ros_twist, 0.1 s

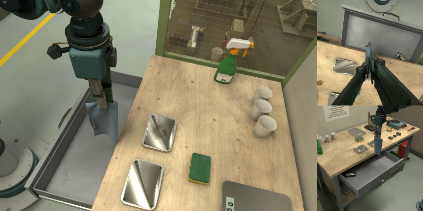R 560 533 366, 1 2 -100, -85 53 1, 3. Camera 974 412 870, -49 39 -78, 53 84 9

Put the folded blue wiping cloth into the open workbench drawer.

twist: {linear: {x: -0.096, y: -0.201, z: -0.134}, angular: {x: -0.02, y: 0.01, z: -0.53}}
gripper: {position: 0.000}
